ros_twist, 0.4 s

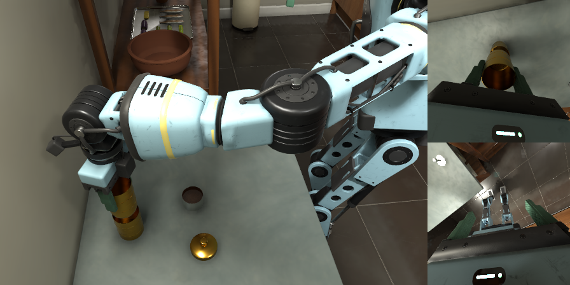R 284 -95 316, 0 0 -100, 0 -100 0, 110. L 532 560 150, 0 0 -100, 0 -100 0, 57. Base. Camera 242 900 711, 18 -67 -72, -96 -27 0

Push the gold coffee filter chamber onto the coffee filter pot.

right_twist: {linear: {x: 0.000, y: 0.000, z: 0.000}, angular: {x: 0.00, y: 0.00, z: 0.00}}
right_gripper: {position: 0.110}
left_twist: {linear: {x: 0.004, y: -0.004, z: -0.016}, angular: {x: 0.00, y: 0.00, z: 0.00}}
left_gripper: {position: 0.046}
cmd_vel: {linear: {x: 0.000, y: 0.000}, angular: {z: 0.000}}
